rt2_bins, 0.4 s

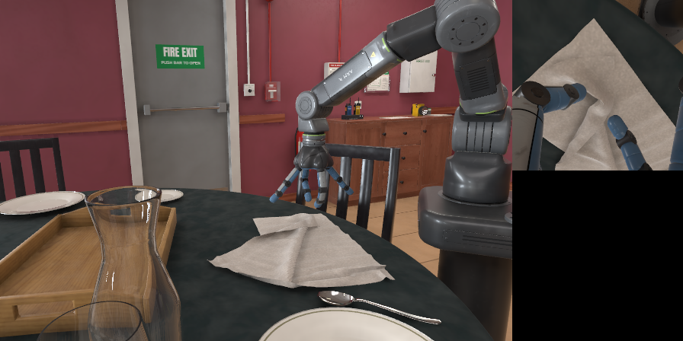R 408 111 68, 0 1 -100, -64 76 1, 39, tips 0 -27 147, 112 0 131, 0 27 147, -113 0 131. Camera 172 1019 347, 39 -90 -21, -92 -40 -2

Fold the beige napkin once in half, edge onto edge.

0 128 127 127 128 128 128 190 128 128 128 128 128 128 128 128 128 128 128 128
